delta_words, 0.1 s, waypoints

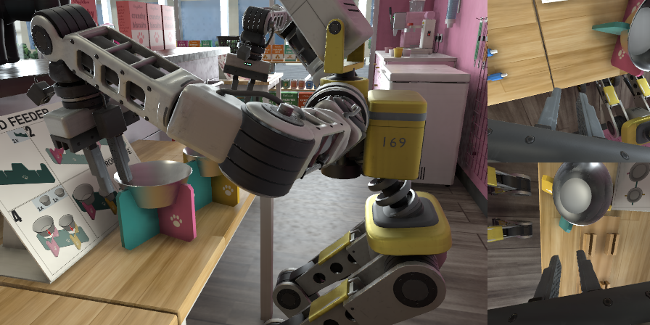R -17 179 1018, -24 97 -1, -97 -24 -3, 24. L -193 202 550, 12 98 17, 58 -21 79, 24. Base. Camera 408, -1 31 95, 100 2 0

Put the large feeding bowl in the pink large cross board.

R right 7 away 23 cw 2 tipright 2 L right 0 tipaway 0 B500500500
